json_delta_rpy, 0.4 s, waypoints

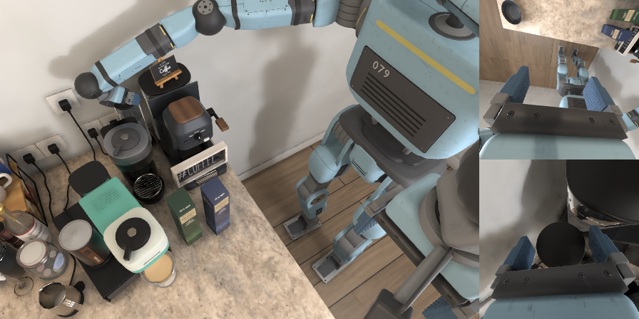R 711 -579 276, -51 -35 -79, -58 82 1, 94. L 578 299 729, 0 0 -100, 0 -100 0, 94. Camera 787 286 1076, -30 -46 -84, -86 52 2

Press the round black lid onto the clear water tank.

{"right": {"position": {"x": 6.5, "y": 3.3, "z": 56.2}}, "left": {"position": {"x": 0.3, "y": -0.4, "z": -0.3}}}
